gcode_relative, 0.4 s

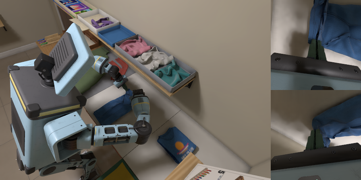R 590 -98 838, 29 37 -88, -95 25 -20, 2. L 592 35 842, 29 -37 -88, -95 0 -32, 3. Base. Camera 66 -659 1831, 44 49 -75, 77 -64 3

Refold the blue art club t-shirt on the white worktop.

T1 G91 G1 X-38.5 Y-0.5 Z17.3 A-1.6 B-5.6 C4.3 S1.1
T2 G91 G1 X-39.3 Y0.5 Z16.3 A-0.1 B-3.9 C-0.3 S1.3
